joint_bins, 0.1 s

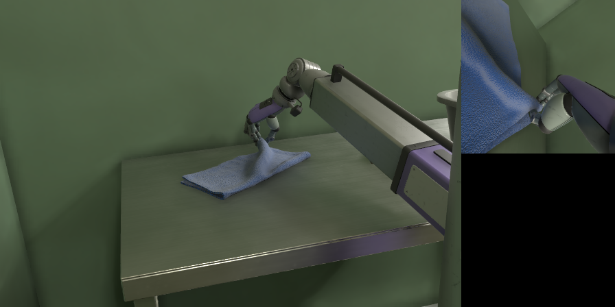R joints -54 107 284 24 -71 -65, 491 720 30, 32 16 -94, -37 93 3, 11, tips 16 37 119, 21 60 122, 4 66 122, -12 61 119, -28 64 108. Torso joints 398. Camera -543 153 388, 80 52 -31, 53 -85 -6

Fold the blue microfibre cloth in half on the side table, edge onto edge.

128 128 128 128 128 128 16 128 128 128 128 128 128 128 128 128 128 128 128 128 128 128 128
